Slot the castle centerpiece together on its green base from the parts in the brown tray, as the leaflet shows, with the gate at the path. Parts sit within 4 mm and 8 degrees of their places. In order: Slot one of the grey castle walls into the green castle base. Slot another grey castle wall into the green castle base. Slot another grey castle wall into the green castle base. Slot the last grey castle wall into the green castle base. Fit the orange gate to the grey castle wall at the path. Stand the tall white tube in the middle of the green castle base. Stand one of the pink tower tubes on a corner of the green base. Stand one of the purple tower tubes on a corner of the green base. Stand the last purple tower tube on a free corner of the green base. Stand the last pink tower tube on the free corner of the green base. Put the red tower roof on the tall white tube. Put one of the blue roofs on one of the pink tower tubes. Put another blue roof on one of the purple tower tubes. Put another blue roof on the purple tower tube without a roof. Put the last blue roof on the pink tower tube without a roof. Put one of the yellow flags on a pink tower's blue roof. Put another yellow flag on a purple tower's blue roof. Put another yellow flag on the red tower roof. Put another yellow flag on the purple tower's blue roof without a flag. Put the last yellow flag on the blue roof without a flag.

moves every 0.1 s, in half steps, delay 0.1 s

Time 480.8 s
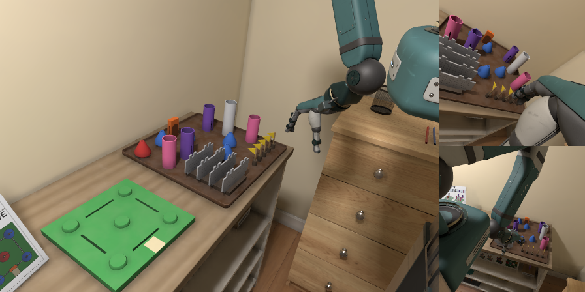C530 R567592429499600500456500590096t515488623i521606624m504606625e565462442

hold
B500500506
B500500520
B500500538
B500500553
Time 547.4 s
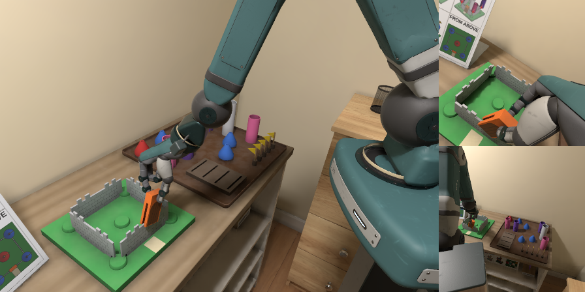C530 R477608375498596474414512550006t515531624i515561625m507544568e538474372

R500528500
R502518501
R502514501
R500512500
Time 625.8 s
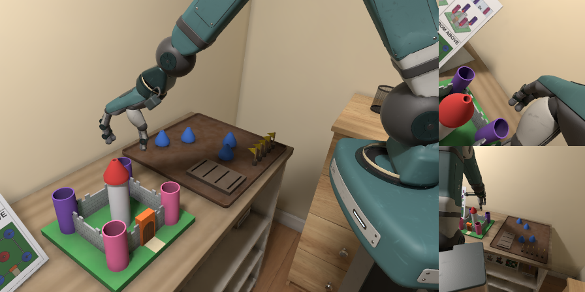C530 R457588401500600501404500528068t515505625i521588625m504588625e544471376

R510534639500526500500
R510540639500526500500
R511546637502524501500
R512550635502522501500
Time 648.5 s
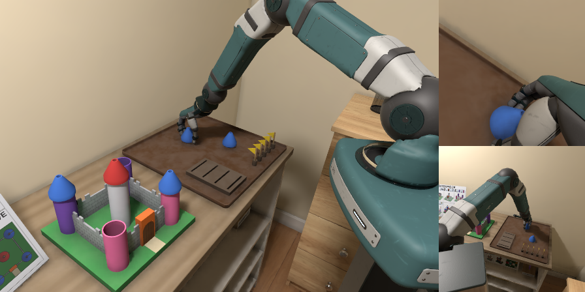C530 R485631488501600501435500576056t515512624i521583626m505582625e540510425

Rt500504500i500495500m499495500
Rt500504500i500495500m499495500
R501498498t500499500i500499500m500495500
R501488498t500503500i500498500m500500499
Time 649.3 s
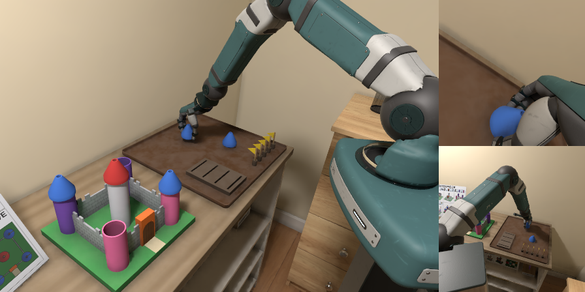C530 R485627488501600501435500576047t515515624i521578625m504577625e541506424

hold
hold
hold
R489486474500496500500
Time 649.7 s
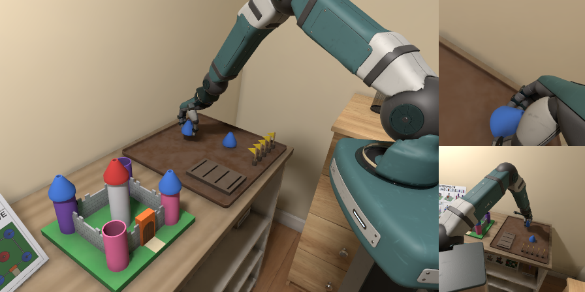C530 R485624488501600501435500576046t515515624i521577625m504576625e542504423

R476472442500490500500
R466460419500486500500
R461456407500482500500
R455454397500480500500
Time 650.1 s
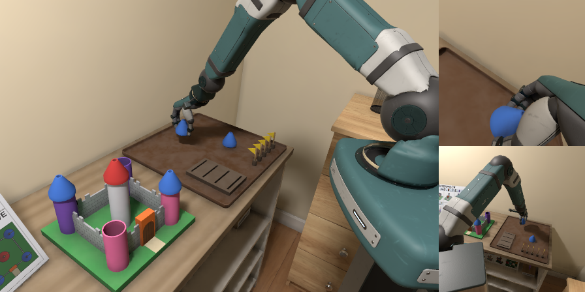C530 R479617473501600502429499570046t515515624i521577625m504576625e540495415

R452454390500478500500
R450458385498476499500
R449460382498476499500
R449464380500476500500
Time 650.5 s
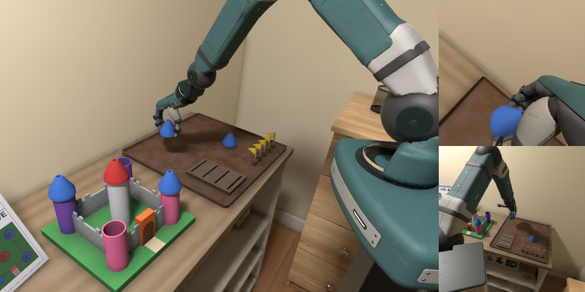C530 R469608451501600503418499557046t515515624i521577625m504576625e538486403

R447468379500474500500
R448472377500474500500
R449474380498474499500
R453480389500476500500
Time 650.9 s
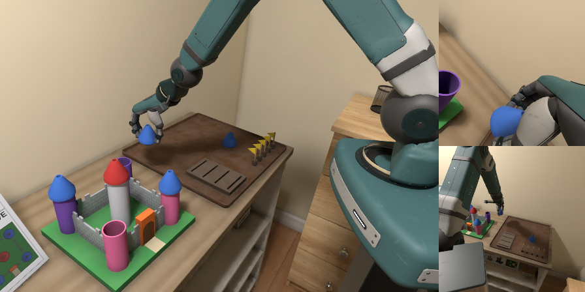C530 R459601427501600503409499541046t515515624i521577625m504576625e536481391

R457488398500478500500
R462496414500482500500
R469500431498486499500
R483502459498492499500
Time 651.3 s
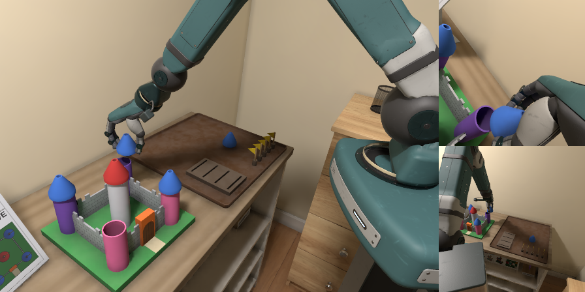C530 R452600411501600504404499529046t515515624i521577625m504576625e534480385

R493500483
R498498495
hold
hold
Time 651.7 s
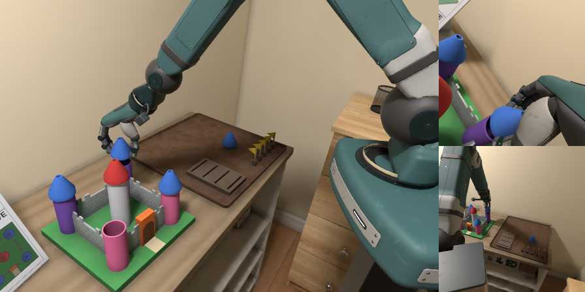C530 R450600407501600503404500527046t515515624i521577625m504576625e533481383

hold
R500510500
R500518500
R498522499
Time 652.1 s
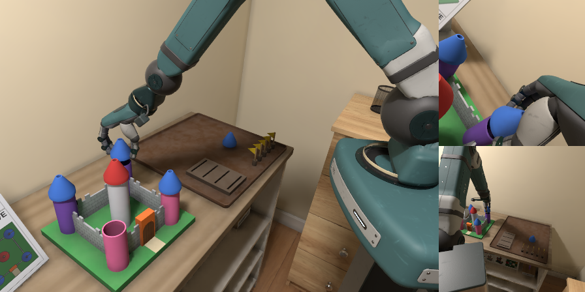C530 R450601407501600503404500527046t515515624i521577625m504576625e533481383

R499520497502498501500
R501518498
R502516501
hold
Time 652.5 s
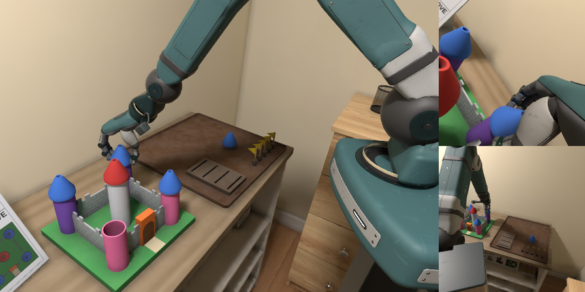C530 R450606407500600504404499526046t515515624i521577625m504576625e530484383

R500504500
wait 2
Rt501504500i499497500
Rt500501500i500499500m500499500
Rt500499500i500501500m500501500
Rt500497500i500503500m500504500
Rt500495500i500505500m500506500
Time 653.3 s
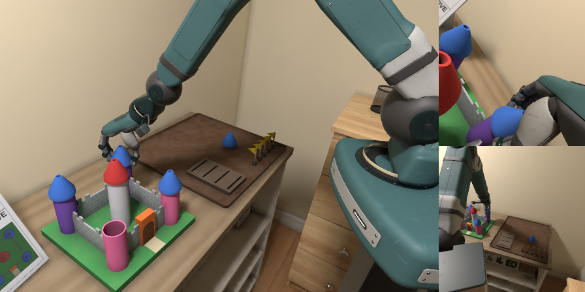C530 R450606407500600504404499526048t514514624i521578625m504577625e530484384

Rt500492500i500508500m500509500
Rt501495500i500506500
hold
hold
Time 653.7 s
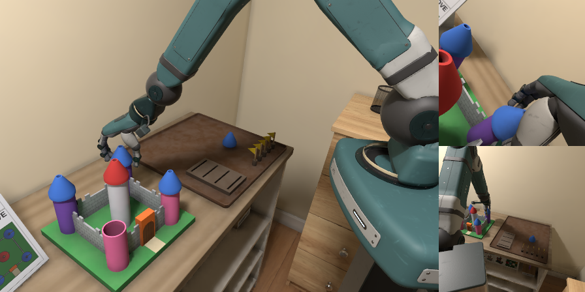C530 R450606407500600504404499527063t515507624i521586625m504586625e530484384

hold
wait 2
R500480500
R501460503500502500500t500498500i500502500m500502500
R509442509
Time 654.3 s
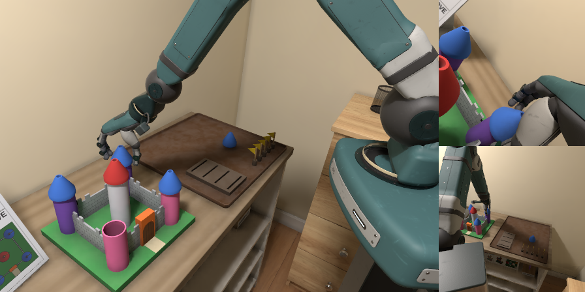C530 R450602407500600504404499527065t515507624i521587625m504587625e532482383

R520440522500506500500
R545460551500514500500
R571484579498522499500
R587502596498526499500
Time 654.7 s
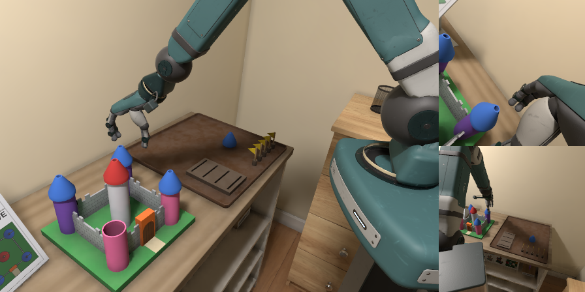C530 R459594416500600503407499536067t515506624i521588625m504588625e541475385

R594512604500528500500
R597518608500530500500
R598522609500530500500
R598528609498530499500
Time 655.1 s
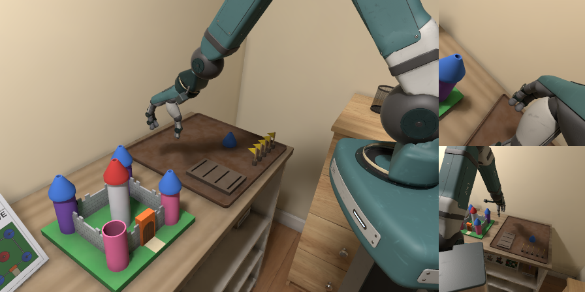C530 R478597437500600503416499554067t515506624i521588625m504588625e547474393

R597534611498532499500
R597540611500532500500
R598542609501530498500
R597546606501530498500
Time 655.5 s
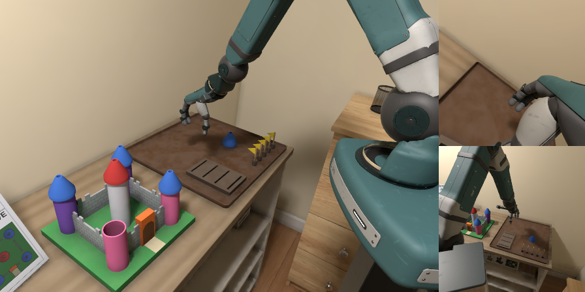C530 R498605458501600501430500572067t515506624i521588625m504588625e552477405

R595548603500528500500
R589548597500526500500
R582546589500524500500
R570540576502520501500
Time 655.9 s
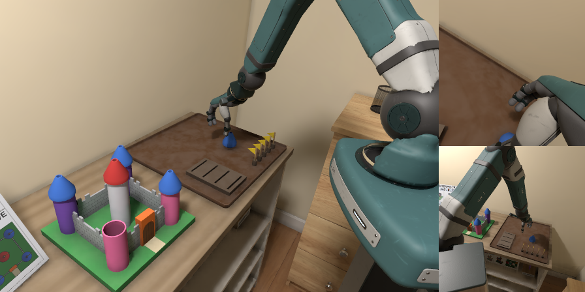C530 R515614477502600500446501584067t515506624i521588625m504588625e556485418

R558534561502516501500
R535520537
hold
hold
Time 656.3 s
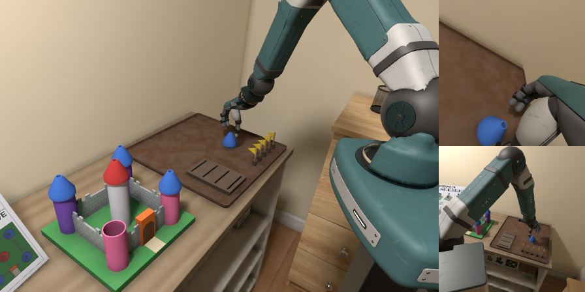C530 R522619485501600501452500588067t515506624i521588625m504588625e559489423

R502500501500500500500
R502500501
R502504501
R500524500
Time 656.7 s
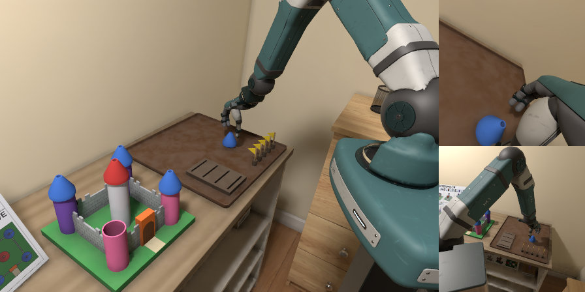C530 R523619486501600501452500588067t515506624i521588625m504588625e559489423

R500546500
R500558500
R500554500
R501534498
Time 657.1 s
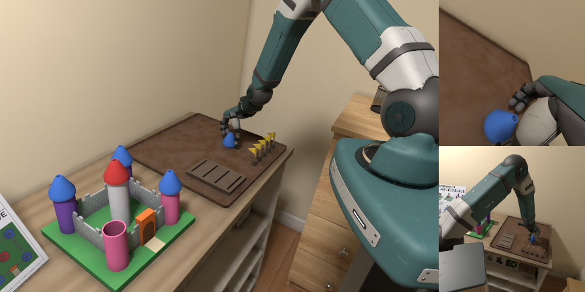C530 R523629486502600501452500588067t515506624i521588625m504588625e556497428

R501516498
hold
hold
Rt500507500i500494500m500495500
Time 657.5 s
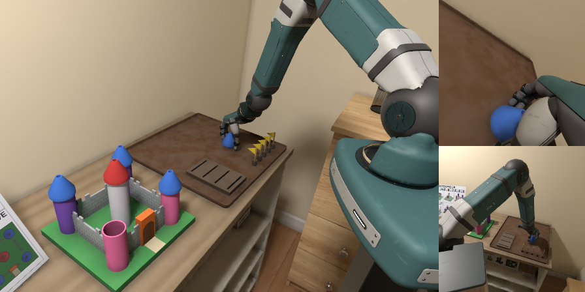C530 R523632486502600501452500588067t515506624i521588625m504588625e556499429

hold
Rt500506500i500494500m500495500
Rt500505500i500495500m500495500
Rt500505500i500495500m500495500
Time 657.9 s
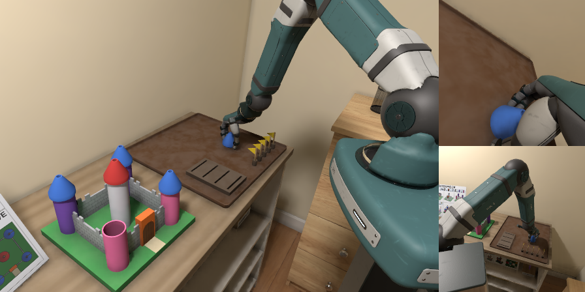C530 R523632486502600501452500588053t515513624i521581625m504582625e556499429

Ri500495500m500495500
Rt500504500i500495500m500495500
Rt500499500i500501500m500495500
R500498500i500501500m500495500
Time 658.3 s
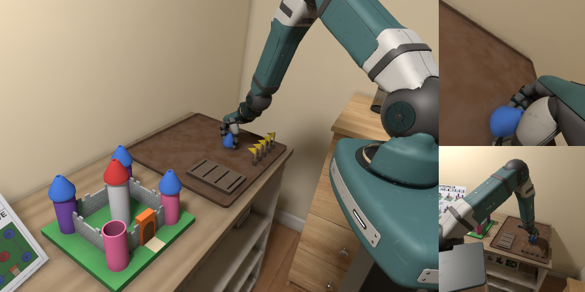C530 R523631486502600501452500588047t515515624i521578625m504577625e556499429

R500488500t500503500i500498500m501500500
R500476500t500508500i500495500
R500466500
R500462500m500498499
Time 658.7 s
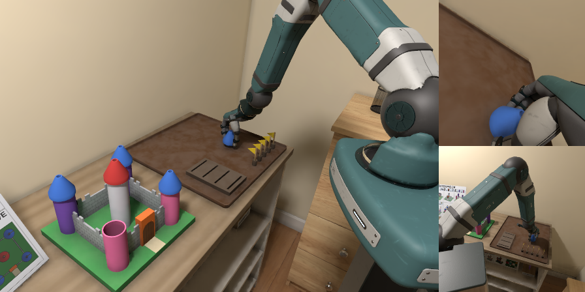C530 R523627486502600501452500588047t515515624i522578626m504577626e557495427

R500474500t500505499m500497499
hold
hold
hold
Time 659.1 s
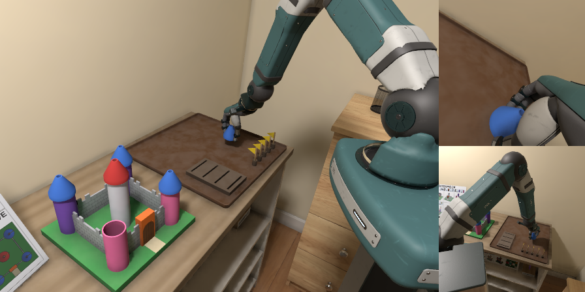C530 R523624486502600501452500588047t515515624i522577626m504577625e558493426

R485486469500494500500
R471470435500488500500
R460460409500484500500
R453458396499482502500
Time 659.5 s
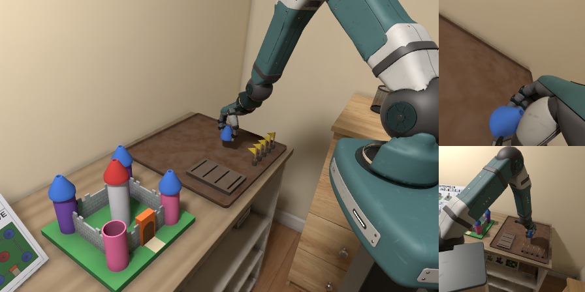C530 R519620477501600501447500585047t515515624i522577626m504577625e557489422

R447456388499478502500
R444454380499476502500
R442452374499474502500
R442452374497474501500
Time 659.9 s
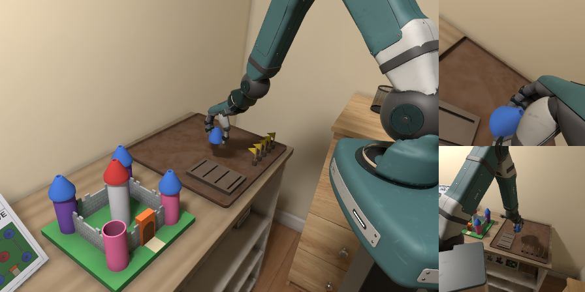C530 R509611454500600502434499576047t515515624i522577626m504577625e554479409

R442452374497472501500t501506500
R440452375497470501500
R439452372499470502500
R440452370497468501500
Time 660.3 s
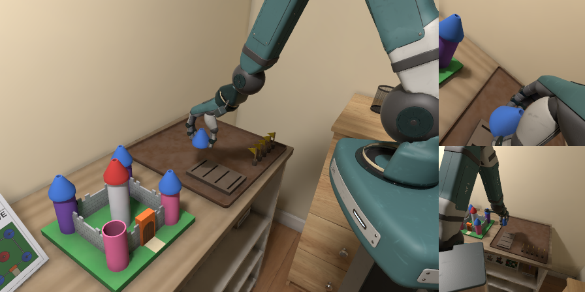C530 R496599426499600501419499558047t516515624i522577626m504576625e554468389

R442450371497468501500
R442450371497468501500
R440454370496468503500
R439458368496468503500
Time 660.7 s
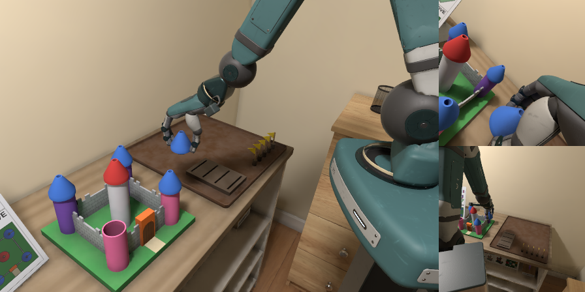C530 R485589401498600500407498538046t516515624i522577626m504576625e558463376

R439468368497468501500
R438480365497468501500
R440502366496470503500
R443524372496472503500
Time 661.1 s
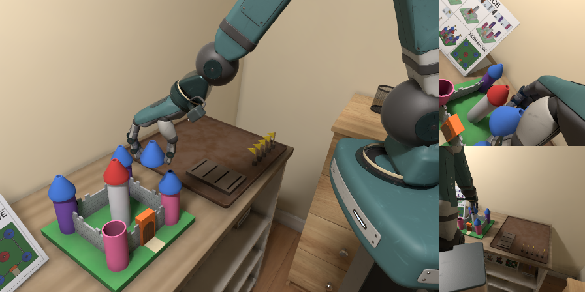C530 R473585375498600498401498516046t516515624i522577626m504576625e556464368

R452546386497476501500
R458558400497480501500
R467558421497484501500
R476550442499488502500
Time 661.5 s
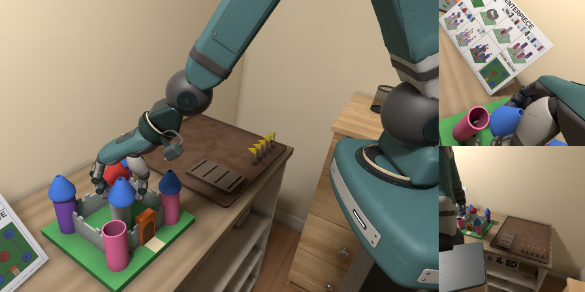C530 R464595358498600497400498503046t516515624i522577626m504576625e546469364

R487530466
hold
hold
hold
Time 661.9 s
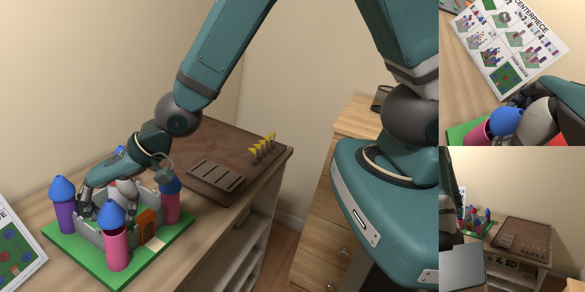C530 R462600352498600497400498499046t516515624i522577626m504576625e539473361

hold
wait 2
R499500497
hold
hold
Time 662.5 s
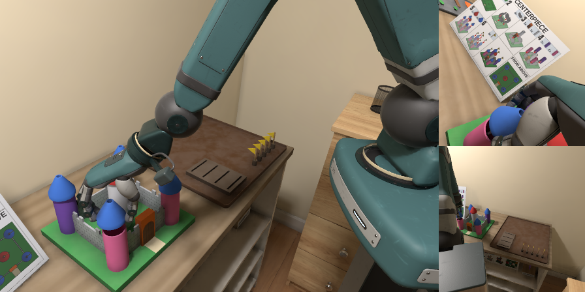C530 R462600352497600496400497499046t516515624i522577626m504576625e539473361

hold
R502508501498502499500
R504518502496504498500
R503522504
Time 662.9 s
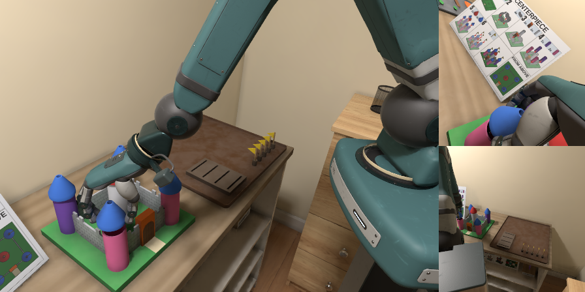C530 R462601352498600496400498500046t516515624i522577626m504576625e538474361

R501520503499502497500
R500516500
R500516500500500500500
hold
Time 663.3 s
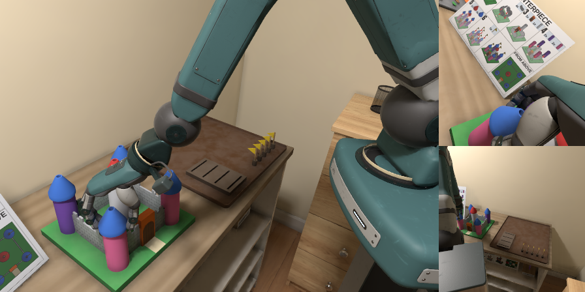C530 R462605352499600495400499501046t516515624i522577626m504576625e536476361

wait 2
Rt501504500i500497500m500499500
Rt500501500i500499500m500499500
Rt500499500i500501500m500502500
Rt500496500i500504500m500504500
Rt500493500i500507500m500508500
Rt500492500i500508500m500508500
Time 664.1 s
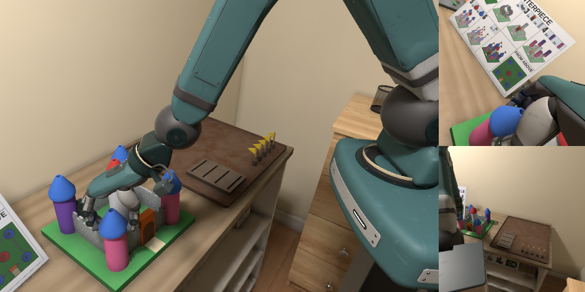C530 R462606352499600495400499501050t516514625i522579626m504578625e535477361

R500500500t500496500
Ri499502500
hold
hold
R500482500
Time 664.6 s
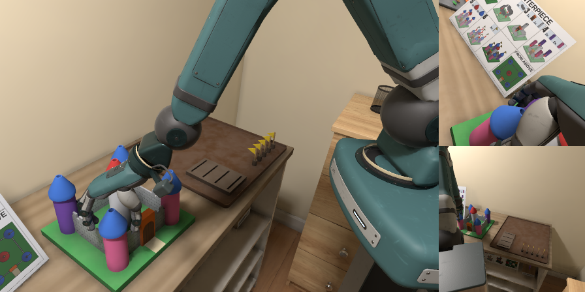C530 R462606352499600495400499501064t516507625i521587626m504586625e535477361

R500460500
R502438501
R502430501
R500450500
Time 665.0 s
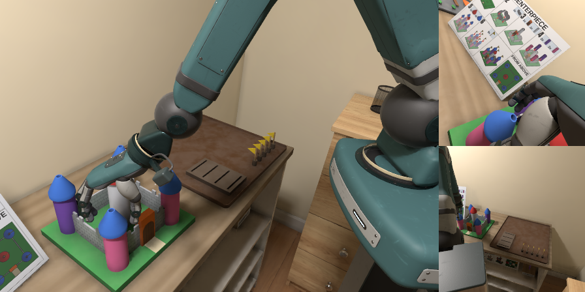C530 R463597352499600495400499501064t516507625i521586626m504586625e543471361

hold
hold
hold
hold
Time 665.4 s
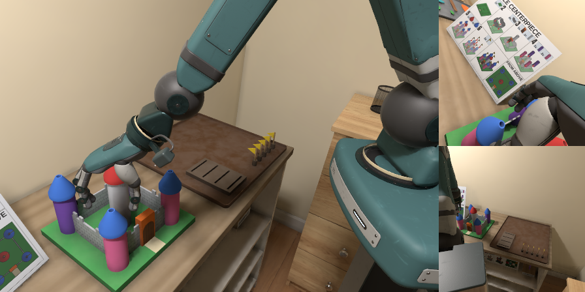C530 R462592352499600495400499501064t516507625i521586626m504586625e544470361

Rt500498500i500503500m500495499
Rt500492500i498509500m500479490
Rt500485500i496515499m501465472
Rt500484499i495514498m502466460
